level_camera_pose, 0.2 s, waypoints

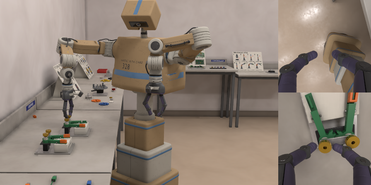R -388 510 1890, 0 100 1, -20 1 -98, 30, tips 0 -23 146, 0 23 146. L 77 413 1590, 0 100 0, -91 0 42, 27, tips 0 22 146, 0 -22 146. Base. Camera 602, 0 20 98, 100 -1 0
R403627722500600501480501402030t500500500i500500500 L519603647500600500409500542027t500500500i500500500 B500500500

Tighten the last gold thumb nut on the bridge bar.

R403627722500600500527500404030 L519603647500600500409500542028t500501500
